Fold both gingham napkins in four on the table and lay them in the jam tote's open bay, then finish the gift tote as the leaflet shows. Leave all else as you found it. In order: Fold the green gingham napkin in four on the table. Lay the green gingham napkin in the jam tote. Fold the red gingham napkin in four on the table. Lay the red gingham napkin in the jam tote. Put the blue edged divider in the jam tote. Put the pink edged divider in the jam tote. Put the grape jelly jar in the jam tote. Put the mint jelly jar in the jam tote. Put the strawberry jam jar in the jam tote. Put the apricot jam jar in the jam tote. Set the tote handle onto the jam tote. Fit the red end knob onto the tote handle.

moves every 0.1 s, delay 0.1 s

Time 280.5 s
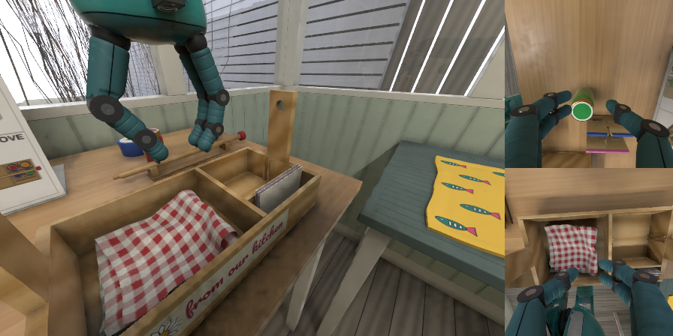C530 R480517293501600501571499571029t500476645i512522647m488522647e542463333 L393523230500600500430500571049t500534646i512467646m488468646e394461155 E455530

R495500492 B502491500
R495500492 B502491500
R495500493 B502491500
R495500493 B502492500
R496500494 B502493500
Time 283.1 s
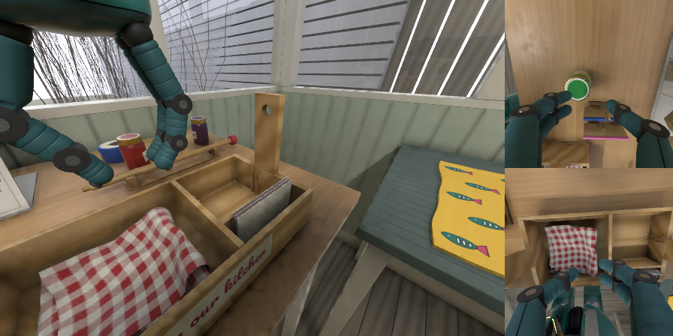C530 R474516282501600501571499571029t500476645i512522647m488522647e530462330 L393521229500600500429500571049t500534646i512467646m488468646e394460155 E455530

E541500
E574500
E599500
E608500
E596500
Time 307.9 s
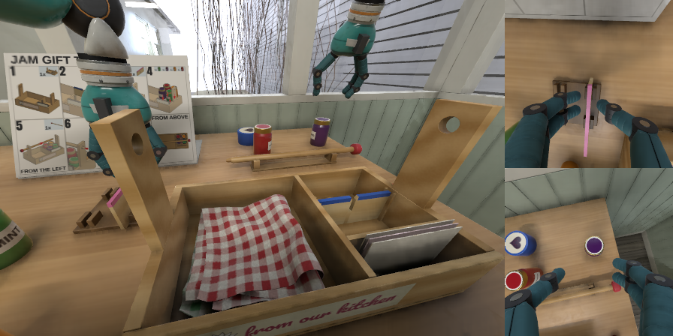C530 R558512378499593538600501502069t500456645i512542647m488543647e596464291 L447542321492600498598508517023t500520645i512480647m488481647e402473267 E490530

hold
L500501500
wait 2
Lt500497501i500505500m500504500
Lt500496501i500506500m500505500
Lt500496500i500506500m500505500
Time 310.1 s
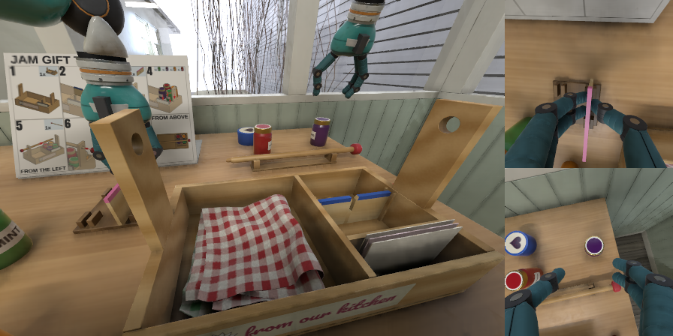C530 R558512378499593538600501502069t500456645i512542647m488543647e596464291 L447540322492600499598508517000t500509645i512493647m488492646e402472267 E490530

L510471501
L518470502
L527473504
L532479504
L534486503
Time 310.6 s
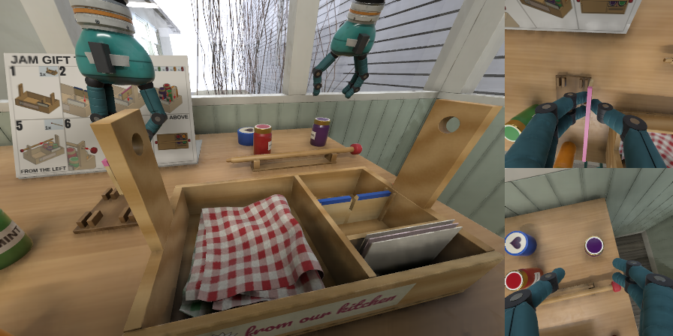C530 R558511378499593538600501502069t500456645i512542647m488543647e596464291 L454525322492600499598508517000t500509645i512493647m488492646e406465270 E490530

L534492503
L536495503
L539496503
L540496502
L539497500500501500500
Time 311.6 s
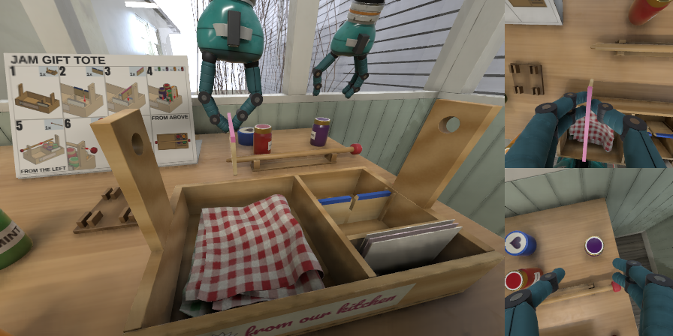C530 R558512378499593538600501502069t500456645i512542647m488543647e596464291 L495519323492600499598508516000t500509645i512493647m488492646e439462280 E490530

L538499492
L538499490
L538500488
L537501486
L535501486
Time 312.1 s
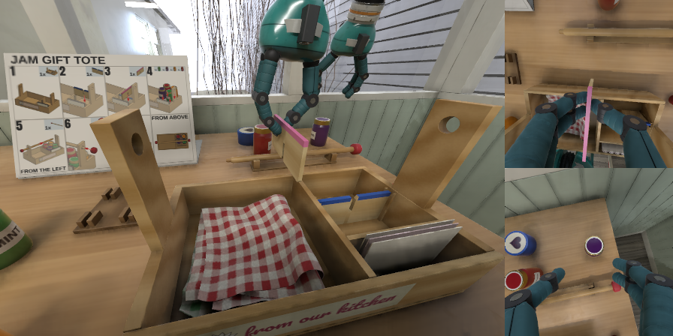C530 R558512378499593538600501502069t500456645i512542647m488543647e596464291 L515519318492600499598508516000t500509645i512493647m488492646e457462279 E490530

L534502487
L533504488
L529506489
L524508491
L518510494
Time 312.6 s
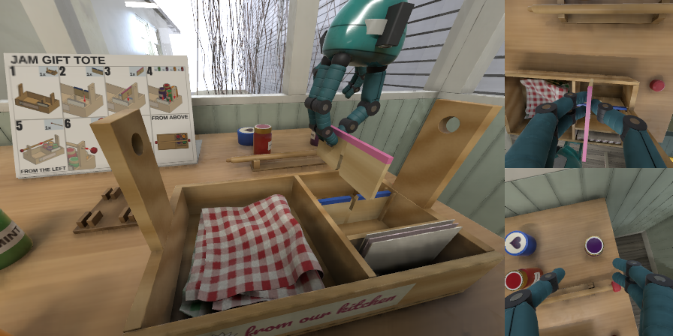C530 R558512378499593538600501502069t500456645i512542647m488543647e596464291 L533520311492600499598508516000t500509645i512493647m488492646e472462276 E490530

L512510497
L506506499
L502502499
hold
hold
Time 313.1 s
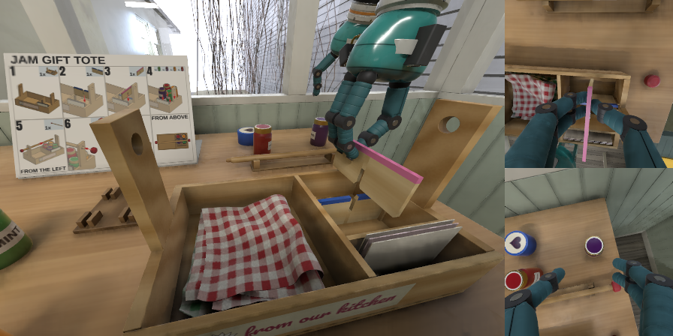C530 R558512378499593538600501502069t500456645i512542647m488543647e596464291 L539524309492600499598508516000t500509645i512493647m488492646e478464273 E490530

hold
L500502500
L500504500500499499500m500517491
L499504500
L499504501499499500500
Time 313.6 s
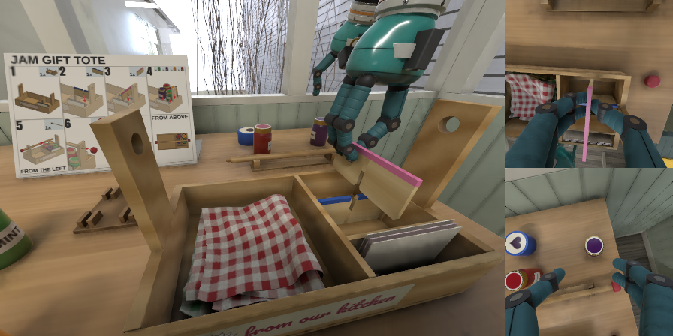C530 R558512378499593538600501502069t500456645i512542647m488543647e596464291 L539525309493600499598507517000t500509645i512493647m488492646e478465274 E490530

L499504500499498500500
L500504499
L500504500
L500505501
L500506501
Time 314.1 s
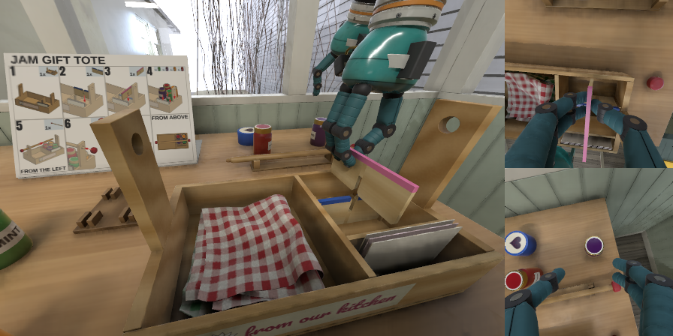C530 R558512378499593538600501502069t500456645i512542647m488543647e596464291 L539528309493600498598508519000t500509645i512493647m488492646e478466274 E490530

L500506500
L500500500
L500496500
hold
hold
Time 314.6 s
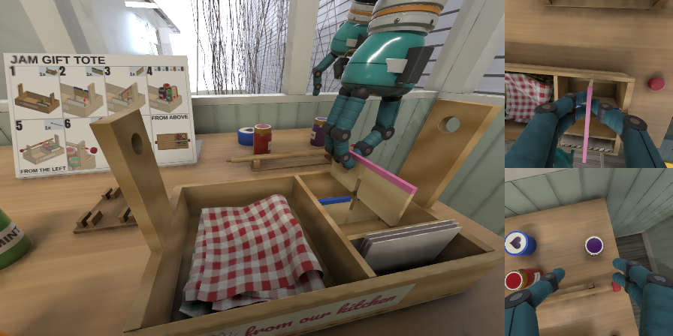C530 R558512378499593538600501502069t500456645i512542647m488543647e596464291 L539528309493600498598508519000t500509645i512493647m488492646e478467274 E490530

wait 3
L500501500
L500503500
L500505500
L499506500
L499505500
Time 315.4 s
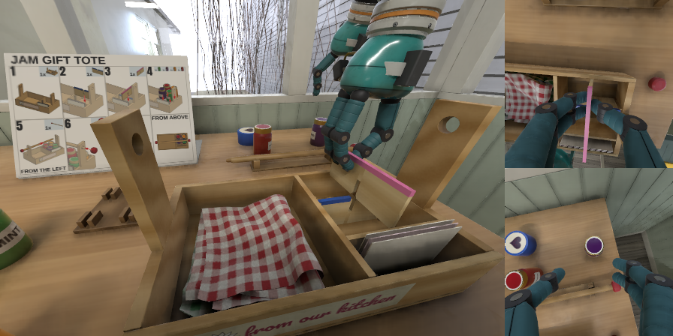C530 R558512378499593538600501502069t500456645i512542647m488543647e596464291 L539529309493600498598508519000t500509645i512493647m488492646e478467274 E490530

L500505500
L501506500
L501506500
L500505500
L500505499
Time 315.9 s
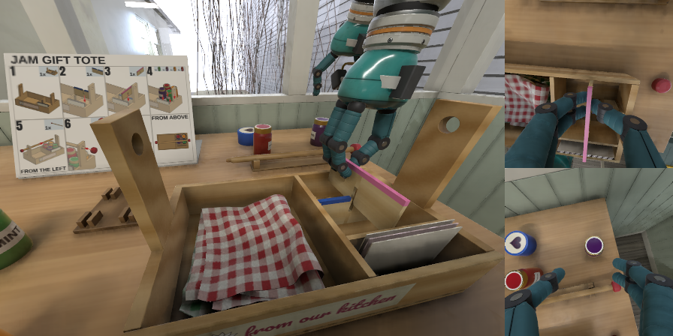C530 R558512378499593538600501502069t500456645i512542647m488543647e596464291 L539532309493600498598508519000t500509645i512493647m488492646e478469274 E490530

L500505499
L500505499
L500506500
L500506500
L500505500
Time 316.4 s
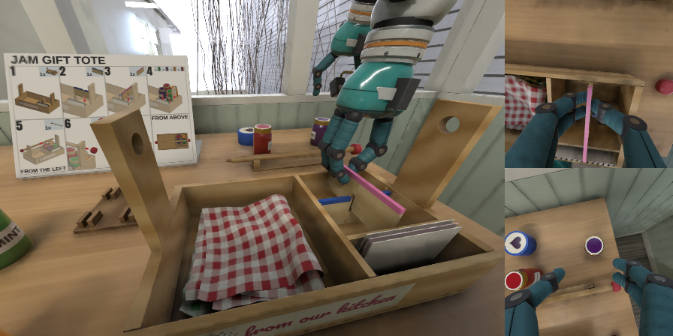C530 R558512378499593538600501502069t500456645i512542647m488543647e596464291 L539535308493600498598508519000t500509645i512493647m488492646e478471274 E490530

L500505500
L501506500
L501506500
L500505500t500479489m500518491
L499505500
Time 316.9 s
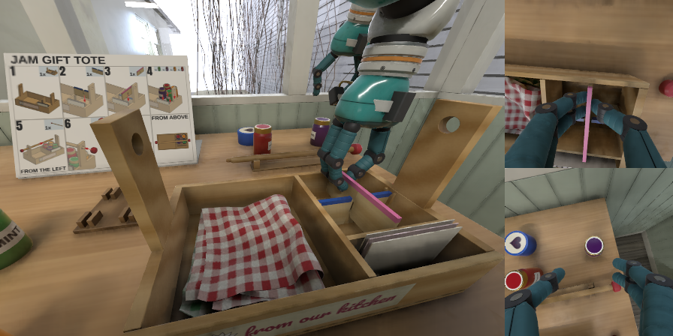C530 R558512378499593538600501502069t500456645i512542647m488543647e596464291 L539538308493600498598508519000t500509645i512493647m488492646e478472273 E490530

L499506500
L500506500
L500506500
L500505500
L500505500
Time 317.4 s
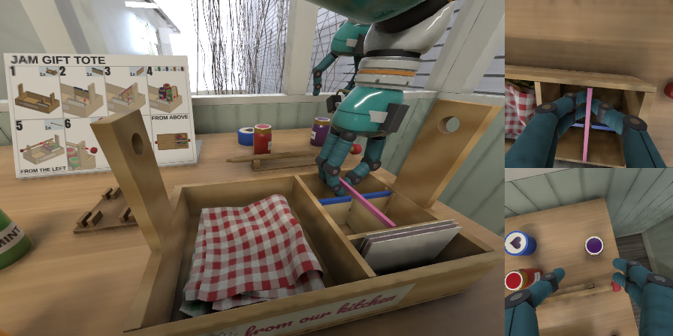C530 R558512378499593538600501502069t500456645i512542647m488543647e596464291 L539541308493600498598508519000t500509645i512493647m488493646e478474273 E490530

L500506500
L501506500
L500500500
hold
hold
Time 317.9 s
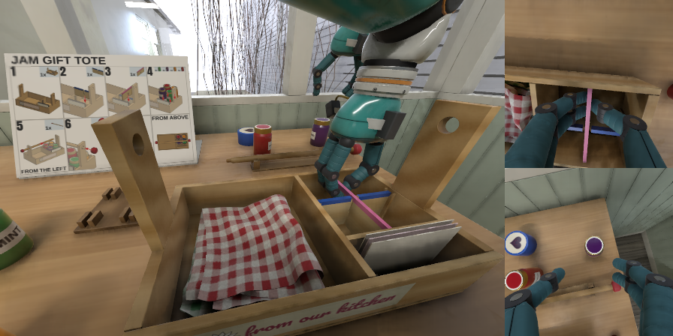C530 R558512378499593538600501502069t500456645i512542647m488543647e596464291 L539543308493600498598508519000t500509645i512493647m488493646e479475273 E490530

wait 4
L500501500
L500502500
L500503500
hold
L500503500
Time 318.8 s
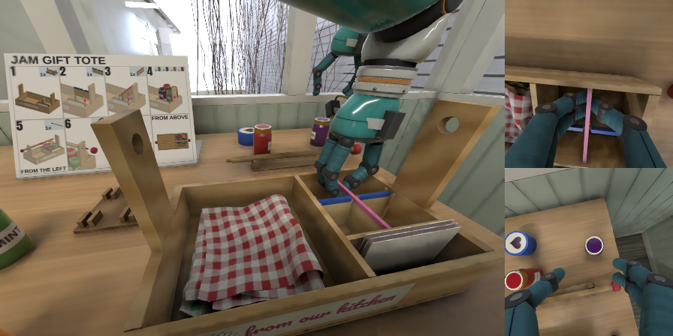C530 R558512378499593538600501502069t500456645i512542647m488543647e596464291 L539543308493600498598507519000t500509645i512493646m488493646e479475273 E490530

hold
hold
L500500500
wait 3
Lt500484492i500514494m500514493
Lt500494498i500505498m500505498
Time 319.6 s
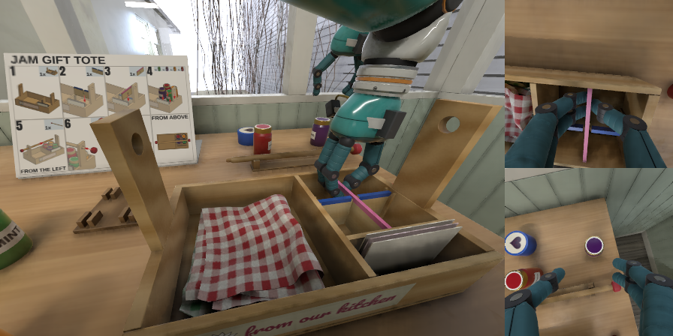C530 R558511378499593538600501502069t500456645i512542647m488543647e596464291 L539543308493600498598508519000t500509645i512493647m488492646e479475273 E490530

Lt500501500i500499500m500499500
Lt500502500i500498500m500498500
Lt500503500i500497500m500497500
Lt500504500i500496500m500496500
Lt500508500i500491500m500492500
Lt500506500i500493500
hold
